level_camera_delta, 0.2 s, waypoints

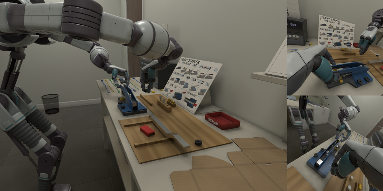R 15 255 946, -17 98 -11, -57 0 82, 9, tips 22 37 153, 23 78 155, 9 56 79. L -137 281 1132, 21 71 -67, -95 0 -30, 17, tips 21 -32 153, 23 -84 154, 9 -55 93. Camera 385, 0 30 96, 100 0 0

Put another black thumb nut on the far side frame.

R482502527500484501491t501508498i501493498m500500500 L500500500500500500501t500500500i500500500m500500500
